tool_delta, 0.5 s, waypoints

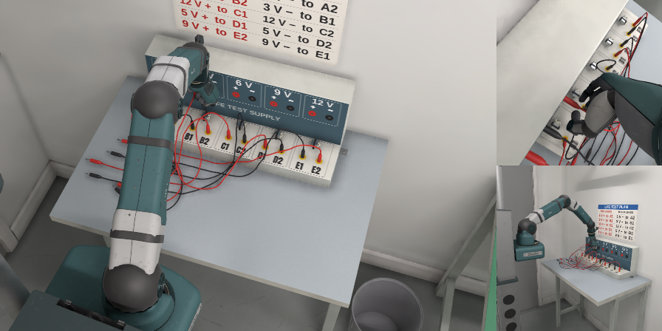R -150 1371 1148, -53 76 39, 74 63 -23, 13, tips 17 27 107, 17 66 108, 6 44 74. Base. Camera 1517, 0 83 55, 100 0 0

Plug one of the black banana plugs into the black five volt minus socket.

R459468460500498496496t500501500i500499500m500500500 B500500500
